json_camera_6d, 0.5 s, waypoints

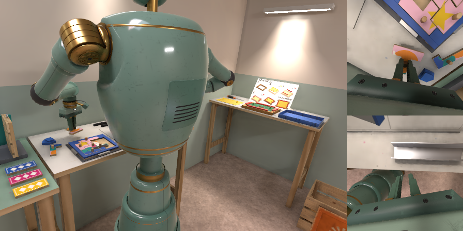R -40 66 1199, -30 86 42, 49 -24 84, 20. L -554 66 1100, -8 94 32, -31 28 -91, 11. Base. Camera 516, 8 -95 -32
{"right": {"position": [-0.040, 0.066, 1.199], "rotation": [-0.816, -0.459, 0.352, 0.494, -0.237, 0.836], "gripper": 0.020}, "left": {"position": [-0.554, 0.066, 1.100], "rotation": [0.947, 0.169, -0.271, -0.310, 0.282, -0.908], "gripper": 0.011}, "base": [0.000, 0.000, 0.000]}

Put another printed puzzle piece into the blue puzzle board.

{"right": {"position": [-0.040, 0.066, 1.199], "rotation": [-0.816, -0.459, 0.352, 0.494, -0.238, 0.836], "gripper": 0.020}, "left": {"position": [-0.521, 0.062, 1.088], "rotation": [0.963, -0.010, 0.268, 0.256, 0.328, -0.909], "gripper": 0.000}, "base": [0.000, 0.000, 0.000]}
